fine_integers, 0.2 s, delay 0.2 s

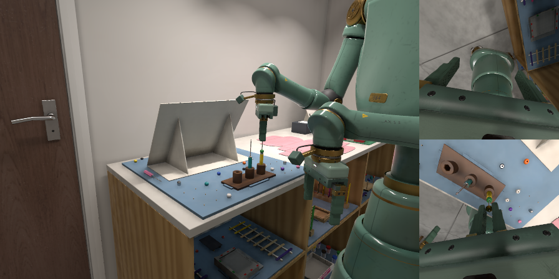R 389 -209 954, 0 0 -100, -18 -98 0, 13. L 334 100 848, 0 0 -100, 0 -100 0, 110. Base. Camera 657 617 1142, -9 -97 -23, -100 10 0
38862,-20874,95412,-31273,2862,-31,1260,33434,9958,84759,-31414,-1,10,11000,0,0,0

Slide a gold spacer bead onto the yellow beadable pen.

38832,-20884,94384,-31277,2862,-34,966,33436,9940,84758,-31415,-1,6,11000,-1,-12,0
